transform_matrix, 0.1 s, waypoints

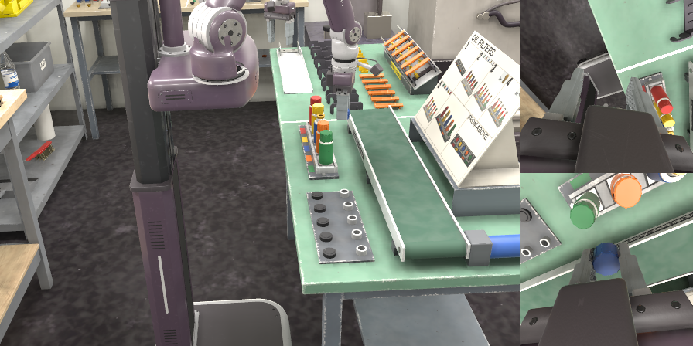R 381 8 1033, -1 -1 -100, 28 96 -1, 33. L 244 477 1111, 0 0 -100, 84 -55 0, 57. Base. Camera 112 -1519 1683, 2 88 -47, 100 -4 -4
right matrix: -0.960 0.281 -0.006 0.381 0.281 0.960 -0.013 0.008 0.002 -0.014 -1.000 1.033; gripper: 0.033
left matrix: 0.546 0.838 0.000 0.244 0.838 -0.546 0.004 0.477 0.004 -0.002 -1.000 1.111; gripper: 0.057
base: 0.000 0.000 0.000

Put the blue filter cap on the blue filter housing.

right matrix: -0.986 -0.168 -0.011 0.358 -0.168 0.986 -0.010 0.070 0.013 -0.008 -1.000 1.038; gripper: 0.023
left matrix: 0.548 0.837 0.000 0.244 0.837 -0.548 0.005 0.476 0.004 -0.003 -1.000 1.111
base: 0.001 0.000 0.000
